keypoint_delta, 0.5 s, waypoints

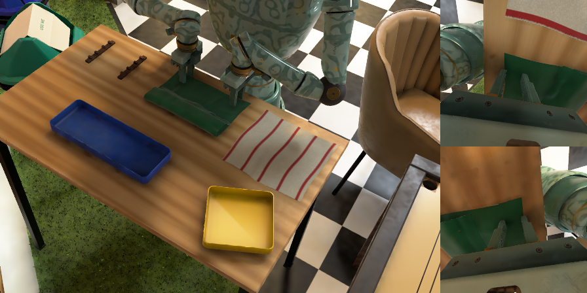R -32 1112 1273, 0 100 0, 56 0 83, 32. L 134 1109 1171, 0 100 0, -57 0 -82, 32. Base. Camera 1127, 5 75 65, 100 -7 0

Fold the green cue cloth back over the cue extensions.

R493508491512501517488501482 L494509491510500517487501484 B500500500
